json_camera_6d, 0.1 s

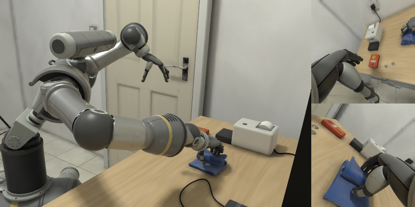R 190 189 947, 21 83 52, 65 -52 56, 49, tips 13 9 105, 18 70 105, 3 70 106, -11 70 102, -23 72 92. L -2 -99 1101, -3 95 30, -99 2 -15, 81, tips 13 10 103, 18 -89 104, 3 -90 105, -11 -90 102, -24 -88 86. Camera 500, 3 -95 -30
{"right": {"position": [0.190, 0.189, 0.947], "rotation": [-0.729, -0.223, 0.648, 0.652, -0.515, 0.556], "gripper": 0.049, "thumb": [0.013, 0.009, 0.105], "index": [0.018, 0.070, 0.105], "middle": [0.003, 0.070, 0.106], "ring": [-0.011, 0.070, 0.102], "little": [-0.023, 0.072, 0.092]}, "left": {"position": [-0.002, -0.099, 1.101], "rotation": [0.150, 0.305, -0.941, -0.988, 0.020, -0.151], "gripper": 0.081, "thumb": [0.013, 0.010, 0.103], "index": [0.018, -0.089, 0.104], "middle": [0.003, -0.090, 0.105], "ring": [-0.011, -0.090, 0.102], "little": [-0.024, -0.088, 0.086]}}

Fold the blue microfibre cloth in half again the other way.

{"right": {"position": [0.190, 0.187, 0.946], "rotation": [-0.729, -0.223, 0.648, 0.652, -0.515, 0.556], "gripper": 0.049, "thumb": [0.013, 0.009, 0.105], "index": [0.018, 0.070, 0.105], "middle": [0.003, 0.070, 0.106], "ring": [-0.011, 0.070, 0.102], "little": [-0.023, 0.071, 0.092]}, "left": {"position": [-0.002, -0.099, 1.101], "rotation": [0.150, 0.304, -0.941, -0.988, 0.020, -0.151], "gripper": 0.081, "thumb": [0.013, 0.010, 0.103], "index": [0.018, -0.089, 0.104], "middle": [0.003, -0.090, 0.105], "ring": [-0.011, -0.090, 0.102], "little": [-0.024, -0.088, 0.086]}}
